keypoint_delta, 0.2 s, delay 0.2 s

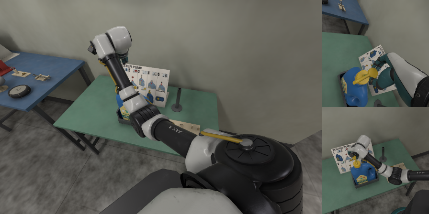R -208 385 571, 0 100 0, -45 0 89, 26, tips 15 25 124, 24 68 125, 6 66 125, -10 43 56, -22 42 51. Base. Head -36 49. Camera 804, 0 76 65, 100 -1 0

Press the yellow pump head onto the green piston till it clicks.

R502509502494501513507501487t503527491i498487496m500489496r500500500l500500500 B500500500
